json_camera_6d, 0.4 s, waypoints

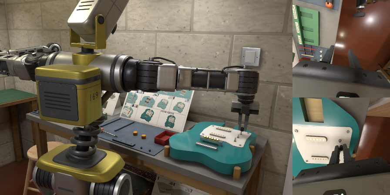R 429 134 1116, -1 97 26, 95 9 -29, 13. L -454 -34 1268, -2 97 26, -58 20 -79, 44. Base. Camera 503, 1 -97 -26
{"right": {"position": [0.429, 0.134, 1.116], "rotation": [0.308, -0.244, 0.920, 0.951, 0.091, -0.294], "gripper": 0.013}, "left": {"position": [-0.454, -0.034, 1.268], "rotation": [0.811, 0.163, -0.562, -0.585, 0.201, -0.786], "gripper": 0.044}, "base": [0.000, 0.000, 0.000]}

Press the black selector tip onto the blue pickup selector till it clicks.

{"right": {"position": [0.432, 0.139, 1.130], "rotation": [0.307, -0.241, 0.921, 0.952, 0.092, -0.293], "gripper": 0.000}, "left": {"position": [-0.454, -0.033, 1.269], "rotation": [0.810, 0.161, -0.564, -0.586, 0.199, -0.785], "gripper": 0.044}, "base": [0.000, 0.000, 0.000]}
